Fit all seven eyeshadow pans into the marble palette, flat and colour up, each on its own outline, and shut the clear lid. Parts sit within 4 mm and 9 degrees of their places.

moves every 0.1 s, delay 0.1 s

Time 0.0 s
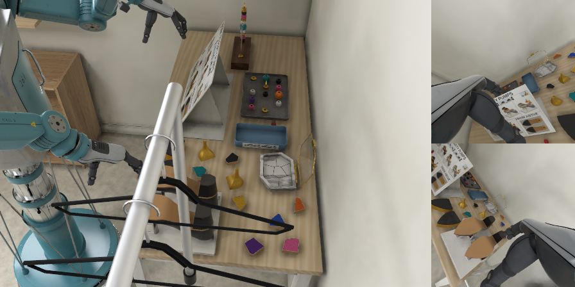C546 R442690405500600500597500524096t515488623i521606624m504606625e381599354 L465663520500600500403500476096t515512623i521394624m504394625e403662554

hold
B503501501
B510505502
B520511503
B531517505
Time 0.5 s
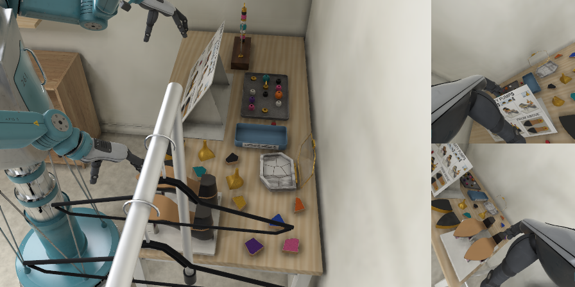C546 R446690408500600500597500525096t515488623i521606624m504606625e385599357 L468662523500600500403500475096t515512623i521394624m504394625e406662557

B539521507
B546524508
B552527509
B555529510
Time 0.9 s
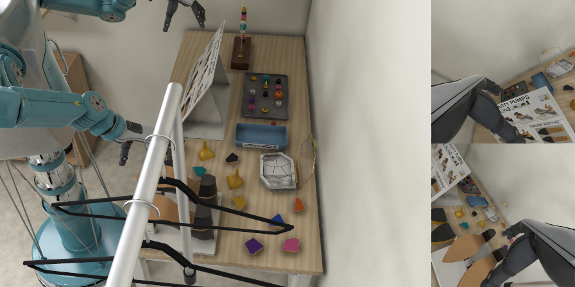C546 R464690426500600500596500527096t515488623i521606624m504606625e404599373 L483662541500600500404500473096t515512623i521394624m504394625e421662574

B557531510
B557531510
B555529510
B551527510
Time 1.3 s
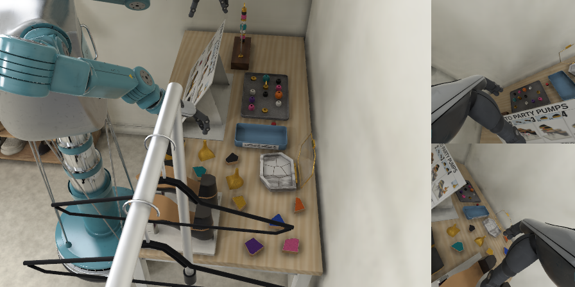C546 R487690450500600500595500530096t515488623i521606624m504606625e429599395 L503663566500600500405500470096t515512623i521394624m504394625e439662595

B545524508
B538521507
B530516505
B521511504
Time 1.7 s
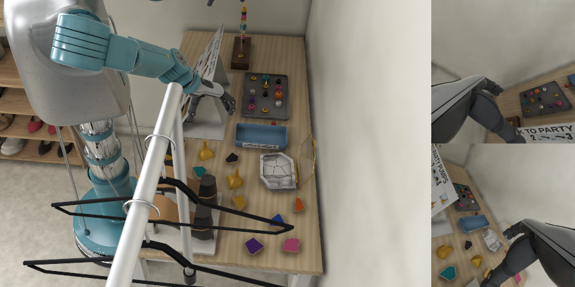C546 R502690466500600500595500532096t515488623i521606624m504606625e445599410 L515663583500600500405500468096t515512623i521394624m504394625e451662611

B511506502
hold
hold
hold
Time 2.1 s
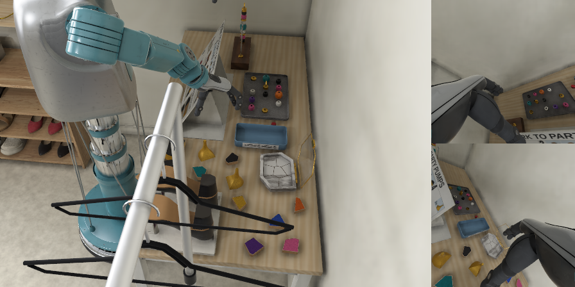C546 R504690468500600500595500532096t515488623i521606624m504606625e447599413 L517663585500600500405500468096t515512623i521394624m504394625e453662613

hold
hold
hold
hold
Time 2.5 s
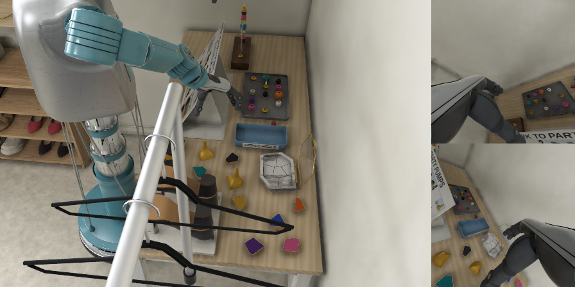C546 R504690469500600500595500532096t515488623i521606624m504606625e447599412 L517663585500600500405500468096t515512623i521394624m504394625e452662613

hold
R501505500e498513495 L501506500e501508497
R502514499e494537485 L501514500e502516498
R502523500500500501500e494553482 L500523500e502521503
